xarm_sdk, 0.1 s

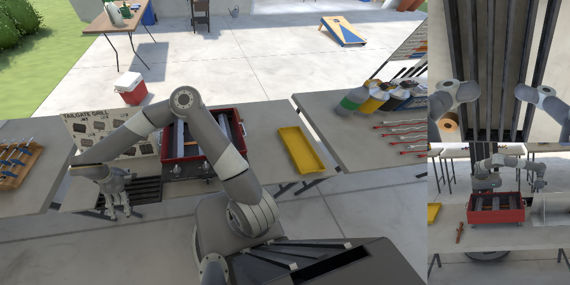R 330 494 57, 0 0 -100, -99 13 -1, 41, tips 0 -34 158, 30 120 161, 0 30 160, -30 125 157. Base. Head -15 55. Camera 10 138 772, 55 -15 -82, -26 -97 0
arm.set_servo_cartesian([329.9, 494.4, 56.9, -179.7, -0.1, -97.7])
arm.set_gripper_position(230)
arm.move_thumb(0.0, -34.5, 157.9)
arm.move_index(30.3, 120.2, 160.9)
arm.move_middle(0.0, 30.0, 160.2)
arm.move_ring(-30.3, 125.1, 156.6)
base.move(0.0, 0.0, 0.0)
head.move(-15.1, 55.0)

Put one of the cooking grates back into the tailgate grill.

arm.set_servo_cartesian([330.0, 493.8, 48.4, -179.6, 0.1, -97.8])
arm.set_gripper_position(146)
arm.move_thumb(0.0, -30.6, 157.5)
arm.move_index(30.3, 123.4, 158.3)
arm.move_middle(0.0, 23.4, 157.2)
arm.move_ring(-30.3, 122.6, 158.8)
base.move(0.1, 0.0, 0.0)
head.move(-15.2, 55.0)
